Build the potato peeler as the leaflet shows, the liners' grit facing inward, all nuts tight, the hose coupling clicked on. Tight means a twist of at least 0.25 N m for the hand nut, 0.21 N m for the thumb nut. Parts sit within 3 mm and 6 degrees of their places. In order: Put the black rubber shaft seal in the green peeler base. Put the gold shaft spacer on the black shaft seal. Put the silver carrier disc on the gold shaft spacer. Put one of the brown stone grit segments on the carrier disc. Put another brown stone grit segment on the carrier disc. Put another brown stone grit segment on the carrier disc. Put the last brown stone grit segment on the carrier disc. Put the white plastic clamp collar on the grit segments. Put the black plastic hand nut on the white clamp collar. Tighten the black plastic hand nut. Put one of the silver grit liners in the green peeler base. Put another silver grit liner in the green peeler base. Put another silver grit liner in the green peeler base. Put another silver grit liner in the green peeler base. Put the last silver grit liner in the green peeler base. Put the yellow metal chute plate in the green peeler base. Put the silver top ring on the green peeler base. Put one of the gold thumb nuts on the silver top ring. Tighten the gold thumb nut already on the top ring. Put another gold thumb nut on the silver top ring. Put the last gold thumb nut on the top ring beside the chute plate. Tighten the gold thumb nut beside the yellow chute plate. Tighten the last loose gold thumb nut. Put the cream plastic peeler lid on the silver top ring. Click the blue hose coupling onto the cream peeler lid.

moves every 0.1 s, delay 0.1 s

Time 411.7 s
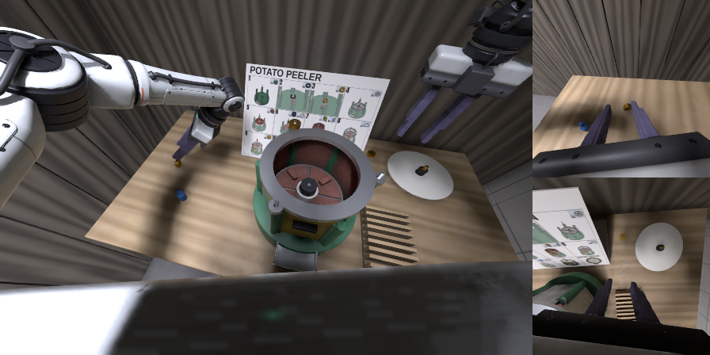C556 R592581338501600501587500450042e628532276 L428612354426567494493501600045e438535306 E497556

R510523524500519500500 L490524505501500502500
R510526527501519500500 L492520501
R510530529501518499500 L495515500e495512498
R510532529500518499500 L497510500
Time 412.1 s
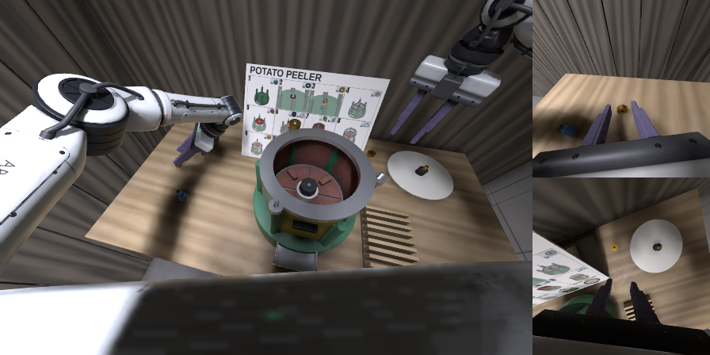C556 R596591349501600500569500428042e624536282 L424621356424564494492500600045e439543306 E497556

R510533530500518500500
R510533530501518500500 L500501500
R508534527502515499500
R506535523501512499500
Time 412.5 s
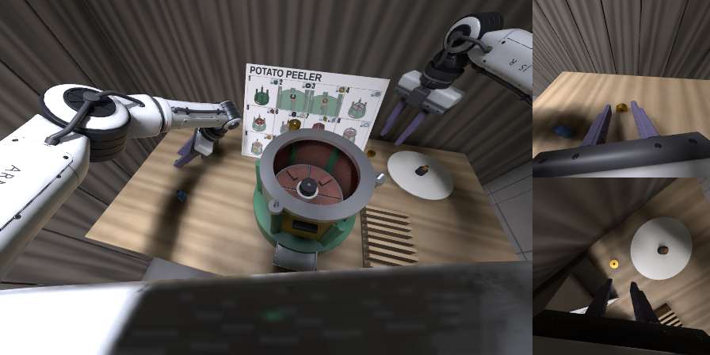C556 R600606362501600499547499412042e616541290 L423623355424565494492500600045e438544306 E497556

R503535516501508500500
R501533509
R500527504
R499520503501500499500
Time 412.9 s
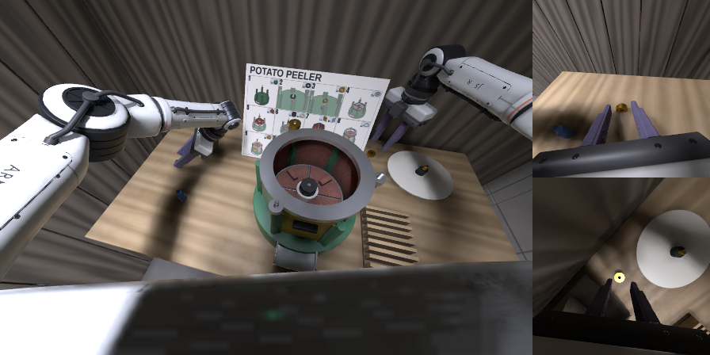C556 R601621368501600499538499408042e611546294 L423623355424565494492500600045e438544306 E497556

R500514502
R500510501
hold
hold
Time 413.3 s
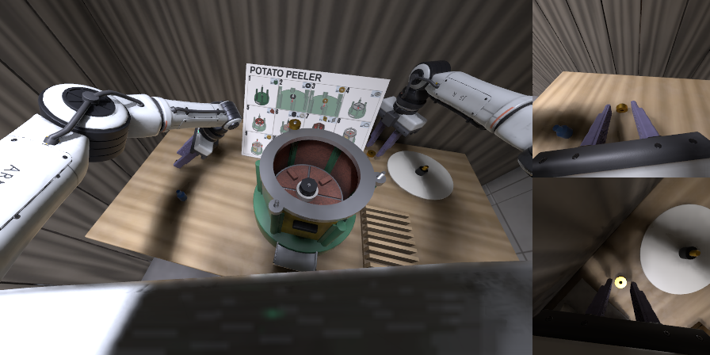C556 R601627369502600500538499408042e610548295 L423623355424565494492500600045e438544306 E497556

R500500500
hold
hold
R500501500 L499502500
R500503500 L497503500
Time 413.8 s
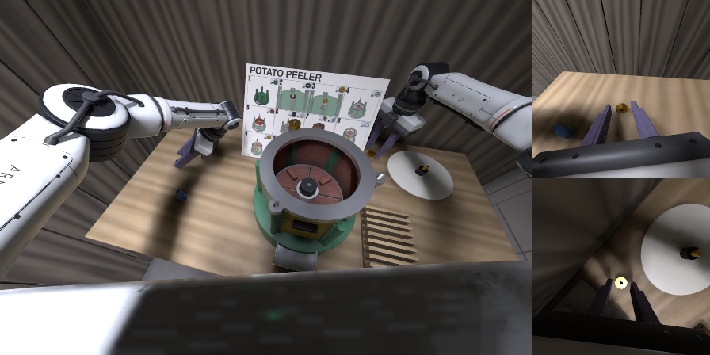C556 R601627369502600500538500408042e610548295 L423623355424565494492500600045e438544306 E497556

R500507501 L495506500
R500510501 L493508499
R499511500 L491509499
R499510500 L491509500
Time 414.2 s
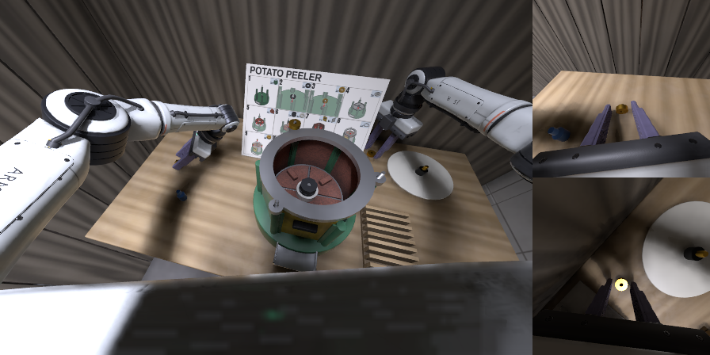C556 R601631369502600500538500408042e609550295 L420627355424565494492500600045e437546305 E497556

R500507500 L493507501e495508499
R501506500 L496505501e495507498
R500504500 L497503500
R500502500 L498502500
